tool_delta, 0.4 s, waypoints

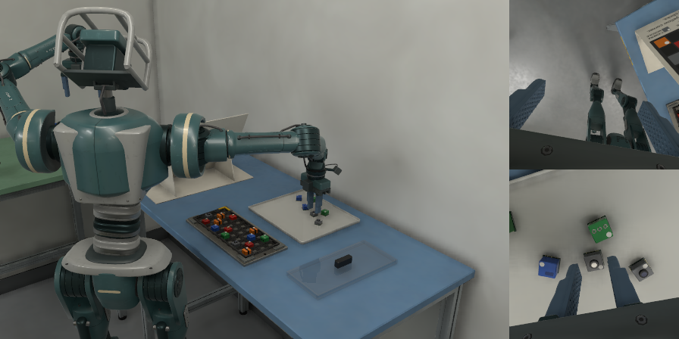R 215 874 1687, 0 100 0, 56 0 -83, 32. L -605 502 1844, 0 100 0, 100 0 -8, 110. Base. Camera 910, 0 40 92, 100 0 0

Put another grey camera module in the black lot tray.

R501500515500500499484 L500500500 B500500500
